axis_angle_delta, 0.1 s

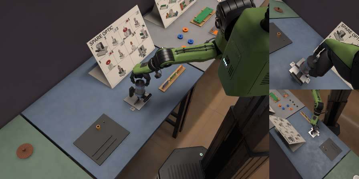R 370 -280 165, 2 4 -100, 88 -47 0, 32, tips 10 14 124, 17 78 126, 6 45 63, -10 43 56. Base. Camera 484 512 1157, -7 -60 -79, -99 11 0

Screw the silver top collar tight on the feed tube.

position: 0.0 -0.1 0.0; rotation: -0.54 0.35 0.77 2.6; gripper: 3.6; thumb: 0.0 -0.3 0.0; index: 0.0 0.3 0.0; middle: 0.0 0.0 0.0; ring: 0.0 0.0 0.0
